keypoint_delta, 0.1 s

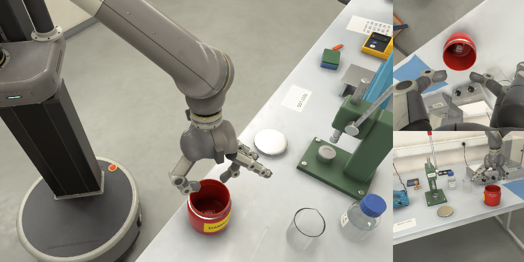R 32 599 361, 7 98 -20, 94 1 35, 47, tips 0 -36 158, 30 125 157, 0 34 160, -30 125 157. Camera 768, 0 75 66, 100 0 0

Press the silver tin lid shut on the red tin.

R500495492495504512502502518t500499501i500500500m500500500r500501499
